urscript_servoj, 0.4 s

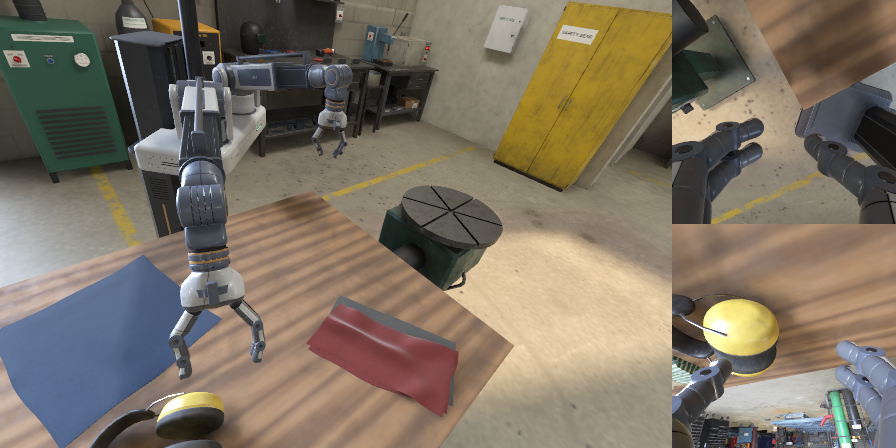R joints 67 93 234 1 -58 -92, 367 -900 122, 24 -53 -82, 91 42 0, 88, tips 0 -53 146, 12 52 148, -12 52 148. L joints -38 104 121 0 -104 50, 467 -152 169, 0 0 -100, -98 -22 0, 34, tips 0 26 145, 12 -25 147, -12 -26 147. Torso joints 656. Camera 500 -1153 609, 3 80 -60, 99 7 14
servoj([1.1666, 1.6267, 0.234, 0.0205, -1.0085, -1.6085]) # right
rq_move(77) # right
set_thumb([0.000, -0.053, 0.146]) # right
set_index([0.012, 0.052, 0.148]) # right
set_middle([-0.012, 0.052, 0.148]) # right
servoj([-0.6551, 1.8102, 0.121, 0.0025, -1.8096, 0.8792]) # left
rq_move(187) # left
set_thumb([0.000, 0.026, 0.145]) # left
set_index([0.012, -0.025, 0.147]) # left
set_middle([-0.012, -0.026, 0.147]) # left
set_torso([0.656])

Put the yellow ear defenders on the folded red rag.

servoj([1.1668, 1.6193, 0.241, -0.1002, -0.9873, -1.4133]) # right
rq_move(0) # right
set_thumb([0.000, -0.076, 0.146]) # right
set_index([0.012, 0.074, 0.147]) # right
set_middle([-0.012, 0.074, 0.147]) # right
rq_move(185) # left
set_index([0.012, -0.025, 0.146]) # left
set_middle([-0.012, -0.025, 0.147]) # left
